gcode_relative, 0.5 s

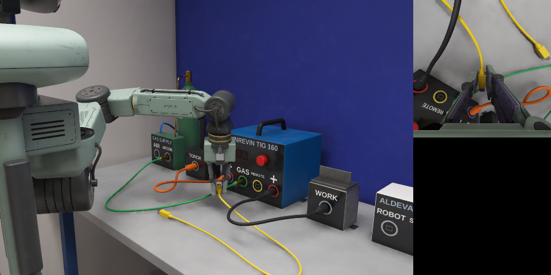R 664 -8 79, 13 13 -98, -71 71 0, 15. Base. Camera -45 -698 450, 67 71 -22, 72 -69 0

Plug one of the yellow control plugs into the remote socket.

G91 G1 X22.9 Y-8.6 Z2.5 A-0.1 B0.4 C-20.2 S6.1
